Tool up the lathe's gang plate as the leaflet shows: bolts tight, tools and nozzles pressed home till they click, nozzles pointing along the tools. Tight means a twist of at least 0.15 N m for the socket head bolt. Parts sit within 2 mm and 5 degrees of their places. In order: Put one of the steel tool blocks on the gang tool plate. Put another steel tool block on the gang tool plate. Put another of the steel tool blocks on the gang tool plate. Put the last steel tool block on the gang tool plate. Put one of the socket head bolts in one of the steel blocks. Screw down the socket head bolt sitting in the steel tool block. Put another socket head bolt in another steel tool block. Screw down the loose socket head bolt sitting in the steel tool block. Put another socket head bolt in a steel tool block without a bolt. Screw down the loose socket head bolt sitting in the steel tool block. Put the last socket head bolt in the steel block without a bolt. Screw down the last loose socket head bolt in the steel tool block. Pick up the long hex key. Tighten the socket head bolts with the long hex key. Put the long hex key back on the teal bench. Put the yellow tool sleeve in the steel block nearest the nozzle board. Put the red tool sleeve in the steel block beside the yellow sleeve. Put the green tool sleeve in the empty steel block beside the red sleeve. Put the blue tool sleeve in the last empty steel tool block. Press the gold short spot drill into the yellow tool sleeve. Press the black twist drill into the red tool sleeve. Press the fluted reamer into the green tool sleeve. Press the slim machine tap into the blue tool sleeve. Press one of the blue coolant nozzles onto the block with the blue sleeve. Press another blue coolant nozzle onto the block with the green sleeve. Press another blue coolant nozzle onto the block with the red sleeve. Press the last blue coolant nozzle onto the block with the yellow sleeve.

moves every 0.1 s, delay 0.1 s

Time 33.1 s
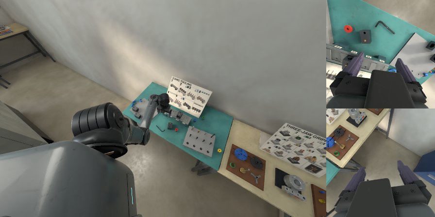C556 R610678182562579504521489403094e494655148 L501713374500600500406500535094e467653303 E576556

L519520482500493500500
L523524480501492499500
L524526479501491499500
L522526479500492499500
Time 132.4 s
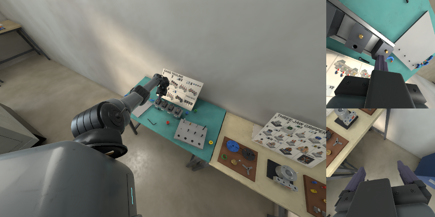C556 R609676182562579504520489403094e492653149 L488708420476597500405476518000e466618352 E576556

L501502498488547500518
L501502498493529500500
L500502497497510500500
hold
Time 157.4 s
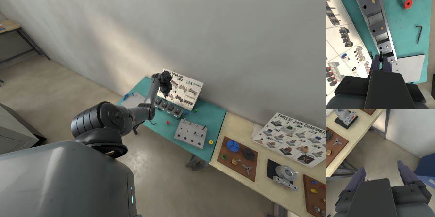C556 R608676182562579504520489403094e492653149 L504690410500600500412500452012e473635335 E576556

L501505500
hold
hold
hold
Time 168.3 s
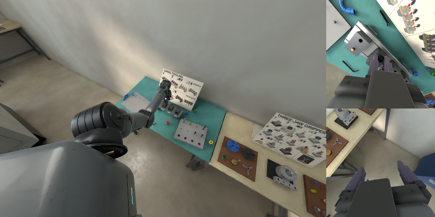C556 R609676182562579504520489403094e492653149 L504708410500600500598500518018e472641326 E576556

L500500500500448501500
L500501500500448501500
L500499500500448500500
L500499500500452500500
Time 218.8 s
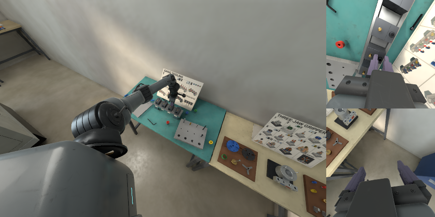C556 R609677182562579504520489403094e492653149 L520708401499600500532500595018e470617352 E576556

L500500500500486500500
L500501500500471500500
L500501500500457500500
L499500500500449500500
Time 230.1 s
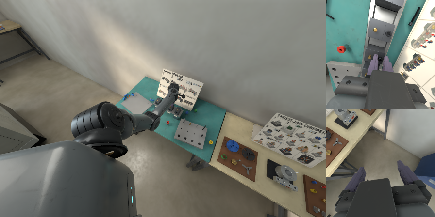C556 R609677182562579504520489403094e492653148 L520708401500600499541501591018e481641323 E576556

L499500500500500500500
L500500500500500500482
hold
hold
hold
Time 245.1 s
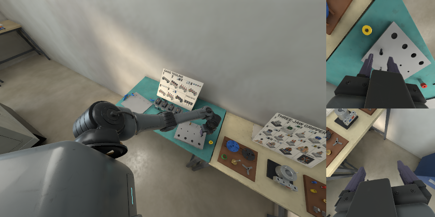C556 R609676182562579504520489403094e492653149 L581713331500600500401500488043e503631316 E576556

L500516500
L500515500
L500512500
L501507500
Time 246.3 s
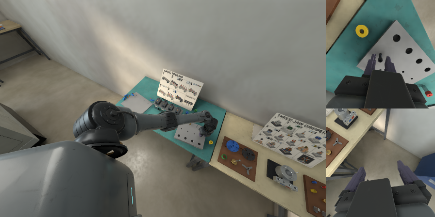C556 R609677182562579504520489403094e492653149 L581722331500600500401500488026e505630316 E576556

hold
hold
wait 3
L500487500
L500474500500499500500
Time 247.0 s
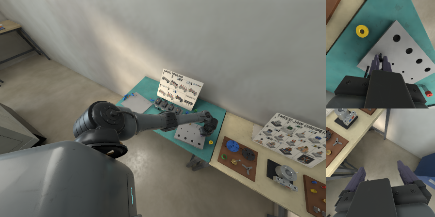C556 R609677182562579504520489403094e492653149 L581722331500600500401500488012e505630316 E576556

L498473504500494500500
L495479507500487500500
L493488509500483500500
L493494509500482500500
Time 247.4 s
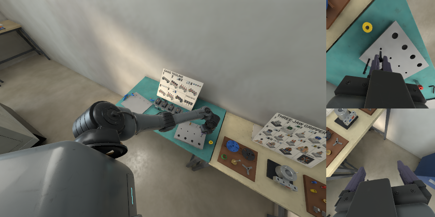C556 R609677182562579504520489403094e492653149 L580711333501600500403501478012e501633316 E576556

L493497509500482501500
L493497509500482500500
L493497509500482500500
L493497509500482500500
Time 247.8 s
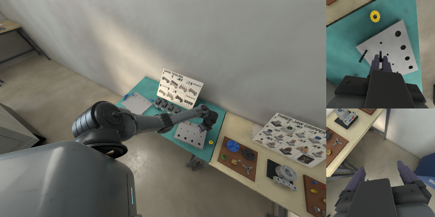C556 R609676182562579504520489403094e492653149 L577709337501600500413501452012e498635315 E576556

L494497509500482500500
L493497510500482500500
L493497509500482500500
L493497509500482500500
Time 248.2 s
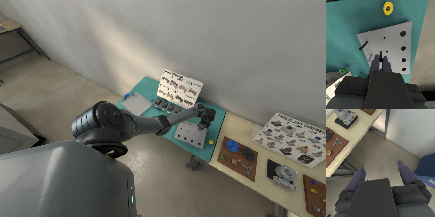C556 R609677182562579504520489403094e492653149 L574708341500600500430500429012e496638314 E576556

L493497509500482500500
L494496509500482500500
L494497509500483501500
L494498508500484500500
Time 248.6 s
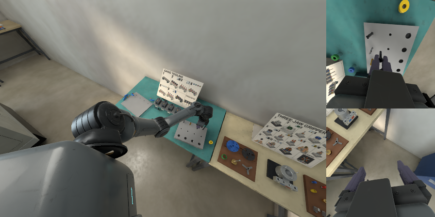C556 R609677182562579504520489403094e492653149 L571706345500600500452500412012e493640312 E576556

L493497508501483500500
L493497509501482500500
L494497509500482500500
L493497509500482500500
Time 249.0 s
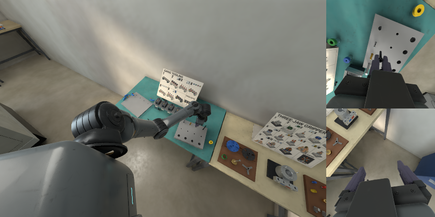C556 R609677182562579504520489403094e492653149 L568705349500600501477501403012e491642311 E576556

L493497509500482500500
L493497509500482500500
L493497509500482500500
L493497509500482500500
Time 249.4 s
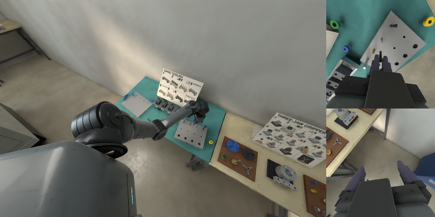C556 R609677182562579504520489403094e492653149 L565704353500600500505500400012e490643309 E576556

L494497509500483500500
L495497508500484500500
L494497508500483500500
L493497509500482500500
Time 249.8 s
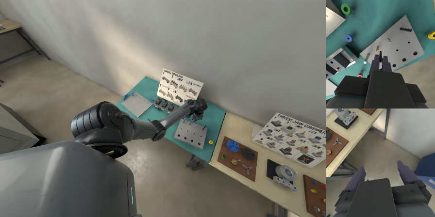C556 R609677182562579504520489403094e492653149 L562703357500600500531500405012e488644309 E576556

L493497509500482500500
L494496509501482500500
L493497509501482500500
L493497509500482500500
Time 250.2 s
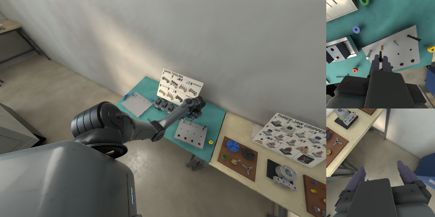C556 R609677182562579504520489403094e492653149 L559701361500600500557500418012e487644308 E576556

L493497509500482500500
L494496509500482500500
L494497509500483500500
L494497509500483500500
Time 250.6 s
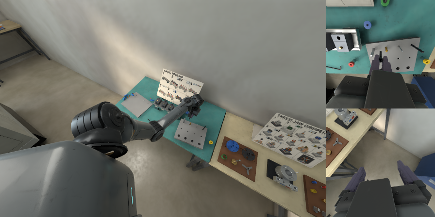C556 R609677182562579504520489403094e492653149 L556700365500600500577500437012e486645309 E576556

L493497509500483500500
L493497509500483500500
L493497509500482500500
L494497509500482500500
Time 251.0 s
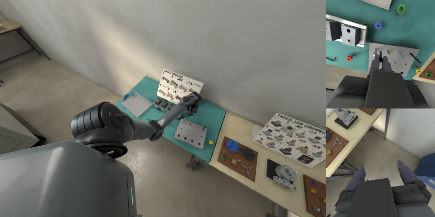C556 R609677182562579504520489403094e492653149 L553699369500600500591500459012e485645310 E576556

L493497509500482501500
L493497509500482501500
L494497509500482500500
L494497509500482500500
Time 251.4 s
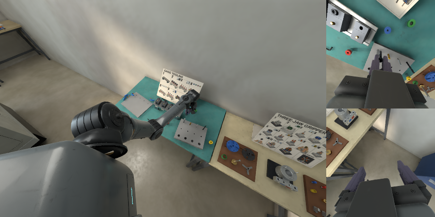C556 R609677182562579504520489403094e492653149 L550697373499600500599501487012e484645311 E576556

L493496509500483500500
L494497508501483500500
L494497508501483500500
L493497508500483500500
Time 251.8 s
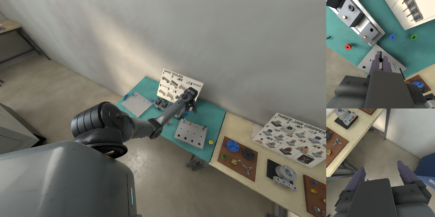C556 R609677182562579504520489403094e492653149 L547696377500600500599500514012e484644312 E576556

L493497509500483500500
L494497509500483500500
L494497509500482500500
L493497509500481500500
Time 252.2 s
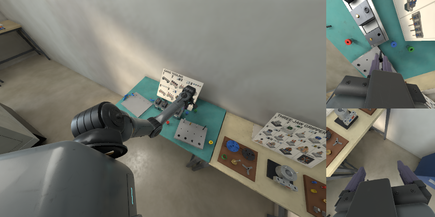C556 R609677182562579504520489403094e492653149 L544694380500600500592500540012e483644314 E576556

L493497509500482500500
L493496509500482500500
L493496509500482500500
L494497510500482500500
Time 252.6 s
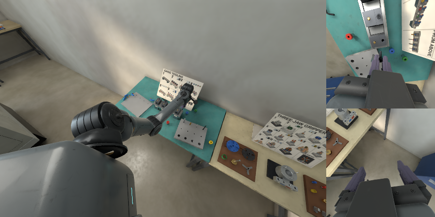C556 R609677182562579504520489403094e492653149 L541693384500600500577500564012e483643316 E576556

L494497510500482500500
L493496509500482500500
L493497509500482500500
L494498509500483500500
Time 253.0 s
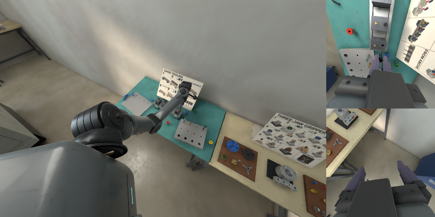C556 R609677182562579504520489403094e492653149 L538691389500600499556500583012e483642319 E576556

L495502507500487501500
L496507504500491501500
L498507502500495500500
hold
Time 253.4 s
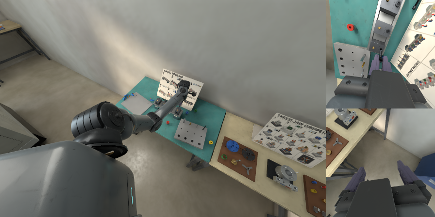C556 R609677182562579504520489403094e492653149 L536693392500600499537501593012e483641321 E576556

L500501500501499500500
hold
L500501500500500500500
hold
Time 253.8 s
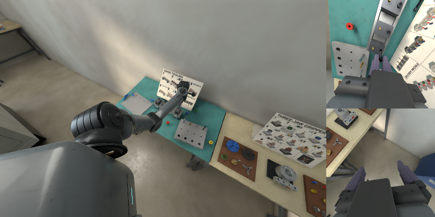C556 R609677182562579504520489403094e492653149 L536693392500600500535500594012e483641320 E576556

hold
hold
hold
L501502500
L501504500
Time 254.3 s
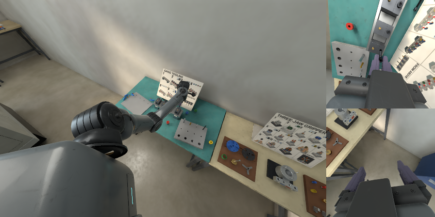C556 R609677182562579504520489403094e492653149 L536694392500600500535500594012e483641321 E576556

L502505499
L501504499
L500503500
L500503501
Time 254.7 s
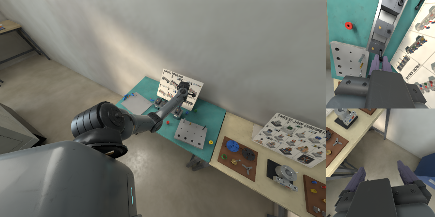C556 R609676182562579504520489403094e492653149 L536695392500600500535500594012e484641320 E576556

hold
L500502500
L500502500
L500502500
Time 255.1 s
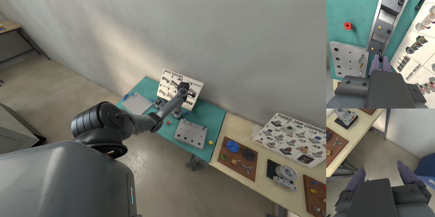C556 R609677182562579504520489403094e492653149 L536697392500600500535500594012e484641320 E576556

L500502500
L500504500
L500506499
L500506500
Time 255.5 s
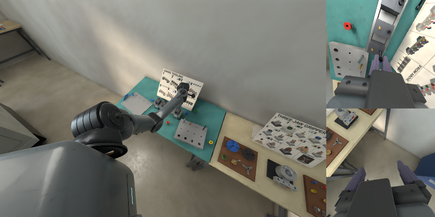C556 R609677182562579504520489403094e492653149 L536698392500600500535500594012e484641320 E576556

L501506500
L501505500
L500505500
L500505500
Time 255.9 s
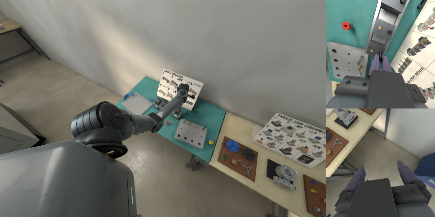C556 R608677182562579504520489403094e492653149 L536700392500600500535500594012e485640320 E576556

L500506500
L501506500
L501505500
L500505500
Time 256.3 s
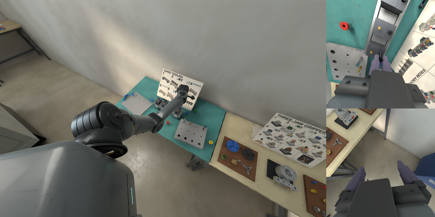C556 R608677182562579504520489403094e492653149 L536703392500600500535500594012e486640319 E576556

L500506500500500499500
L501506499
L501505500
L501505500
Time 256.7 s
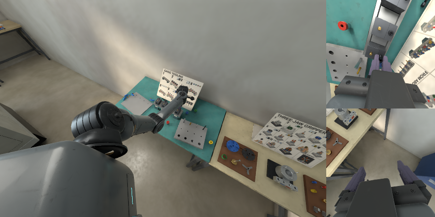C556 R608677182562579504520489403094e492653149 L536706392500600500535500594012e486640319 E576556

L500505500
L500504500
hold
hold
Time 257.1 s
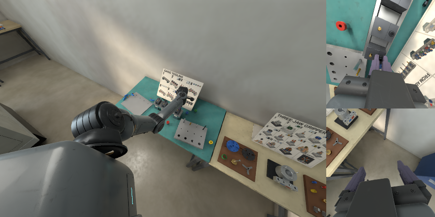C556 R608677182562579504520489403094e492653149 L536708392500600500535500594012e487640319 E576556

L501499500500500500514
L501499500500500500506
hold
hold
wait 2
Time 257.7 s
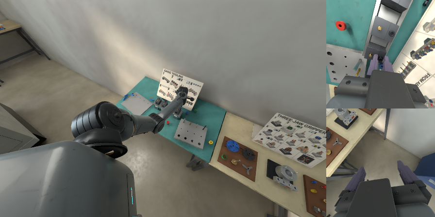C556 R609676182562579504520489403094e492653149 L536708392500600500535500594018e487640319 E576556

L499501501
L498501501
L497501501
hold
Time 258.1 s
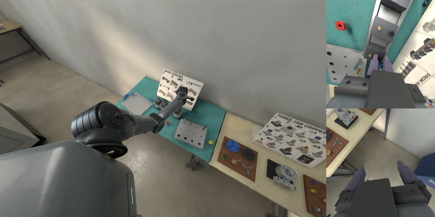C556 R609677182562579504520489403094e492653149 L536708392500600500535500594018e487640319 E576556

hold
L500500500500500500482
L500500500
hold
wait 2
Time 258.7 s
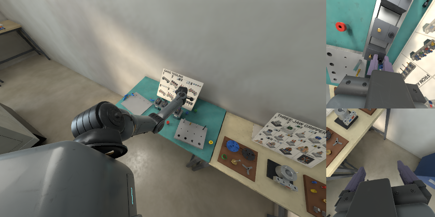C556 R609677182562579504520489403094e492653149 L535708392500600500535500594017e486640319 E576556

hold
L500500501500505500500
L500500501500525500500
L500500501500545500500
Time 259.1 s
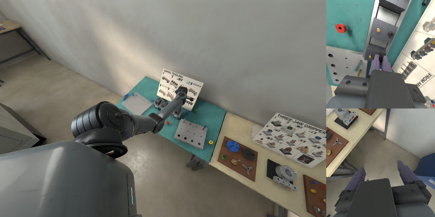C556 R609677182562579504520489403094e492653149 L535708392500600499543501590012e486640319 E576556

L500500501500553500500
L500500501500554500500
L500500501501554500500
L500500501501554500500
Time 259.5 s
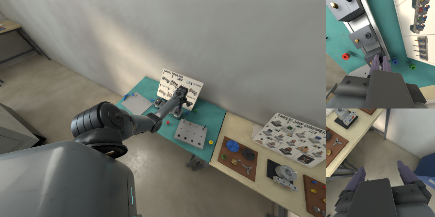C556 R608677182562579504520489403094e492653149 L536708392500600499595500533012e483641320 E576556

L500500501500554500500
L500500501500554500500
L500500501500554500500
L500500501500554500500e496493515
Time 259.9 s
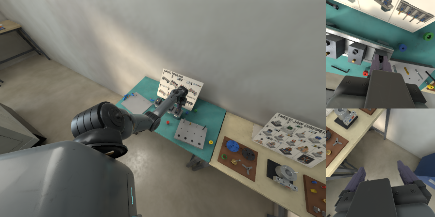C556 R608677182562579504520489403094e492653149 L536708392500600500588500453012e481641322 E576556

L500499501500555500500
L500499501500555500500
L500499501500554500500
L500499501500554499500
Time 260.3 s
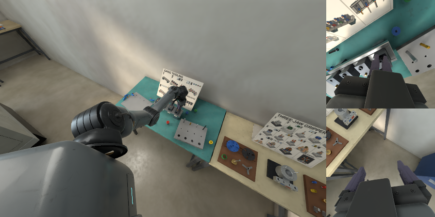C556 R609676182562579504520489403094e492653149 L536708392500600499525500403012e479637329 E576556

L500499501500554499500
L500499501501555500500
L500499501501555500500
L500499501500554500500
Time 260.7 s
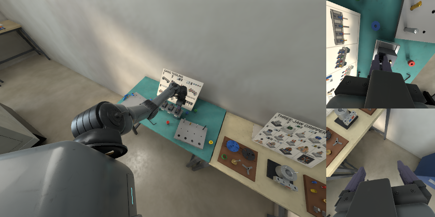C556 R609676182562579504520489403094e492653149 L536708392500600500445500416012e478632336 E576556

L500499501500554500500
L500499501500554500500
L500499501500554500500
L500499501501554500500
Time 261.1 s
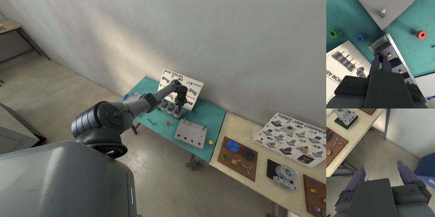C556 R609676182562579504520489403094e492653149 L536708392500600499401500484012e478625343 E576556

L500499501501554500500e500493507
L500499501500553500500
L500499501500553500500
L500499501500554500500
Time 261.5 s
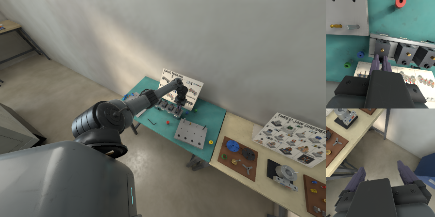C556 R609676182562579504520489403094e492653149 L536708392500600500421500561012e478621347 E576556

L500499501500554500500
L500499501500553500500
L500499501500553500500
L500499501500548500515e501496502
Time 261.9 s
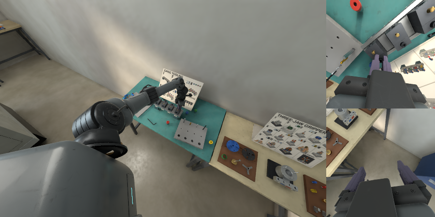C556 R609676182562579504520489403094e492653149 L535708392500600500482500598012e479617350 E576556

L500499501500529500506
hold
hold
hold
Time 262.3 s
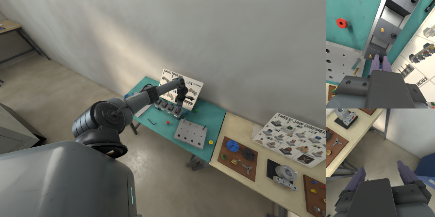C556 R609676182562579504520489403094e492653149 L535708392500600500528500596014e479616350 E576556

hold
L500500499500498500500
L500500499500492500500
L500500500500483500500
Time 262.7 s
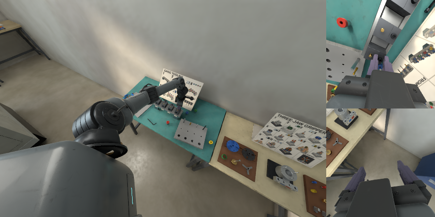C556 R609676182562579504520489403094e492653149 L535708392500600500524500597018e479616350 E576556

L500501500500467500500
L500501500500453500500
L500500499500449500500
L500500500500448500500
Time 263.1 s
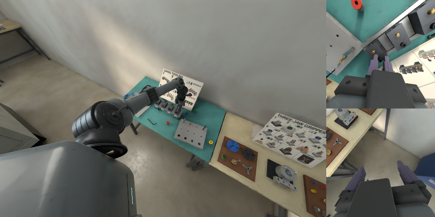C556 R609676182562579504520489403094e492653149 L536708392500600500469500595018e479617349 E576556

L500500500500447500500e498510493
L500500500500448500500
L500501500500448500500
L501500500501448500500
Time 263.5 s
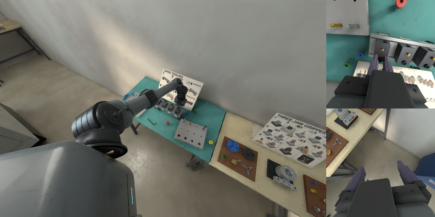C556 R608676182562579504520489403094e492653149 L535708392500600500410500543018e478621347 E576556

L500500500500448500500
L500500500500447500500e500512489
L500500500500448500500
L500501499500448500500
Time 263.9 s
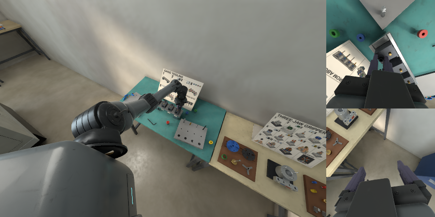C556 R609676182562579504520489403094e492653149 L536708392500600500407500464018e478626343 E576556

L500500500500448500500
L500500500500447500500
L500500500500448501500e502515482
L500500500500448500500
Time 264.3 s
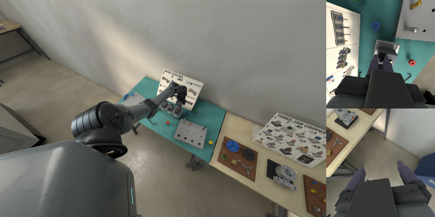C556 R608677182562579504520489403094e492653149 L536708392500600500462500408018e478631337 E576556

L500500500500448500500
L499500500500448501500
L500500500501448500500
L501501500501449500500
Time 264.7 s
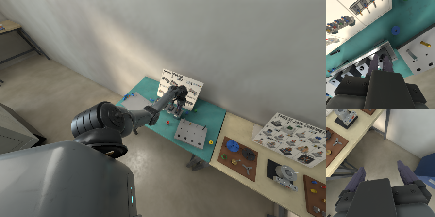C556 R609676182562579504520489403094e492653149 L535708392500600499540500409018e479637329 E576556

L500501500500449500500
L500499500500448500500
L500500500500448500500
L500500499500448500500
